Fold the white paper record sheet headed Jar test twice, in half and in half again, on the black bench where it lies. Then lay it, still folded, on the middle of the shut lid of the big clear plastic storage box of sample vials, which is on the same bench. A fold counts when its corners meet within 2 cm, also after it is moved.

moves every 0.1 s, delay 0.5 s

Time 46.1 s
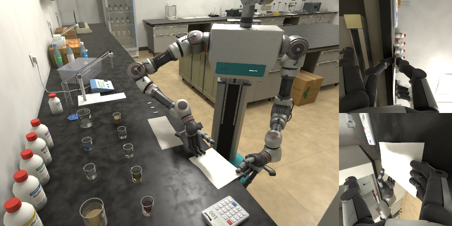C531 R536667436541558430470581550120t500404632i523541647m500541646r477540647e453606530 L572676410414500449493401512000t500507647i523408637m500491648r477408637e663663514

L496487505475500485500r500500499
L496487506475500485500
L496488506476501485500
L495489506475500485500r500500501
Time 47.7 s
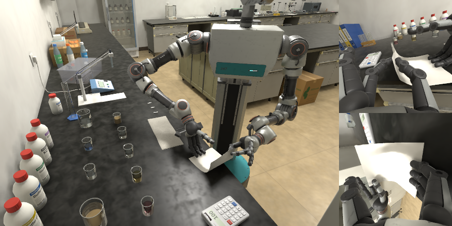C531 R536667436541558430470581550119t500404632i523541647m500541646r477540647e453606530 L564659424414500449453541578000t500507646i523409638m500491648r477409638e672663516

L491507513476500485500
L491507513476500485500
L491509514475500485500m500510496
L490510516475500485500
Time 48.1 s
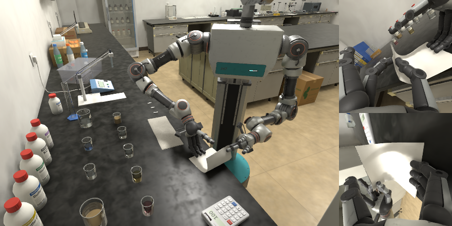C531 R536667436541558430470581550119t500404632i523541647m500541646r477540647e453606530 L561660428414500449465573559000t500507646i523409638m500491648r477410638e672663517

L488512518476500485500
L486516521479500487500
L485517523483500490500
L490512515490500494500
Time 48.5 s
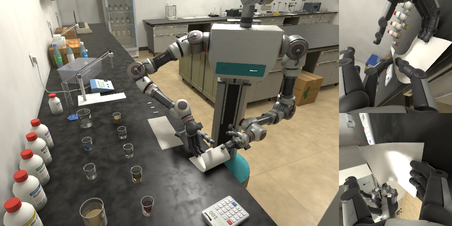C531 R536667436541558430470581550119t500404632i523541647m500541646r477540647e453606530 L558663434414500449485596525000t500507646i523409638m500491648r477410638e671663520

hold
hold
L500501499
hold
